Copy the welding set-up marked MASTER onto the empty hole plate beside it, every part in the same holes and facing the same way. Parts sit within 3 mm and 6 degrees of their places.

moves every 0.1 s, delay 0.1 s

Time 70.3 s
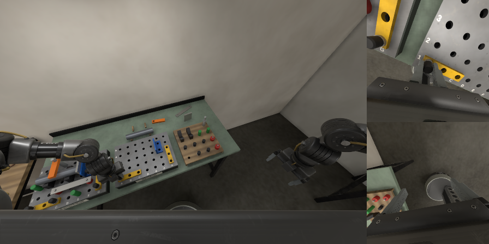C551 R614652294500600500541500409110e658555261 L412688297500600500582500557022e362582287 E500551

hold
L500500500
hold
L500495500
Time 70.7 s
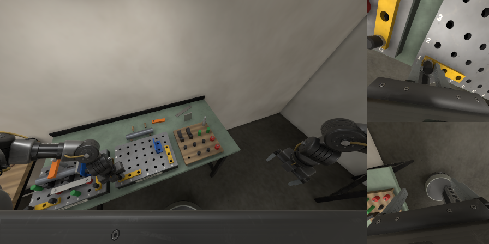C551 R614652294500600500541500409110e658555261 L412689297500600500582500557032e362582287 E500551

L500488500
L501479501
L502470501500500500512
L511468506
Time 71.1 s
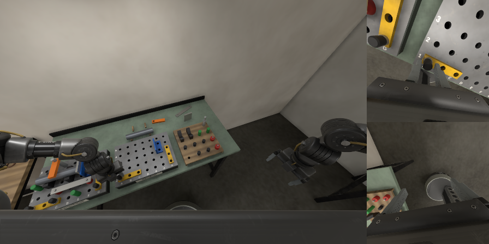C551 R614652294500600500541500409110e658555261 L412684297500600500582500557032e361580287 E500551

L524472513
L538481520
L548490527e543499548
L553496529e551500549
